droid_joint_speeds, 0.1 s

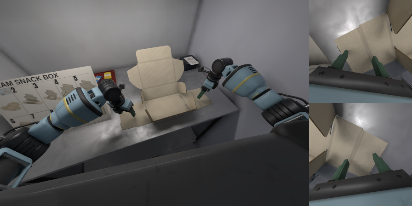R joints 74 48 -47 73 71 -89 -29, 562 -405 40, 3 15 -99, 69 -72 -9, 72. L joints 80 25 -68 95 61 -90 32, 504 79 39, 7 -14 -99, -49 -86 9, 71. Torso joints 440. Base. Head -11 53. Camera 167 -14 544, 59 -12 -80, -19 -98 0

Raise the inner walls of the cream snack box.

[-0.02, -0.13, 0.09, -0.22, -0.32, -0.14, 1.74, 0.35, -0.18, -0.09, 0.23, -0.15, -0.17, -0.39, 1.70, 0.35, 0.000, 0.000, 0.000, 0.00, 0.00, 0.00]
